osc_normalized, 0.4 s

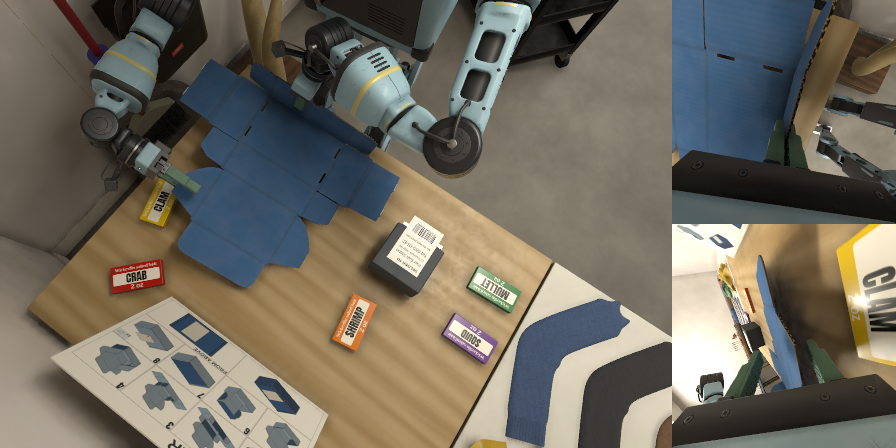R 579 -138 877, 0 88 -47, 0 -47 -88, 61. L 281 -34 892, 17 -24 -96, -99 -4 -16, 3. Base. Camera 742 265 1766, -27 -10 -96, -48 88 4

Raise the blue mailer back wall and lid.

[-0.006, 0.012, 0.032, 0.000, 0.000, 0.000, 0.62, 0.000, 0.000, 0.000, 0.000, 0.000, 0.000, 1.00, 0.000, 0.000, 0.000]
